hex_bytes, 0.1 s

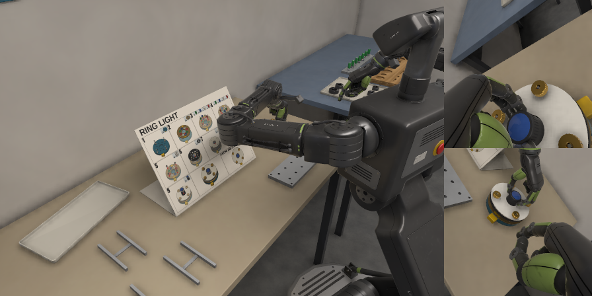R 507 576 1197, 3 100 -1, -98 4 21, 0, tips 33 78 94, 28 110 122, 5 40 64, -10 38 59, -22 38 55. L 223 701 1226, -1 100 1, -43 1 -90, 35, tips 16 -20 124, 24 -70 126, 6 -70 125, -10 -43 55, -22 -41 51. Base. Camera 1614, -1 55 83, 100 2 0

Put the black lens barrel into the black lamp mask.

800800800800800800FFF80080080080080080080080080080080080080080080080280180F800800800C95800800800800800800800800800800800800800800800800800800
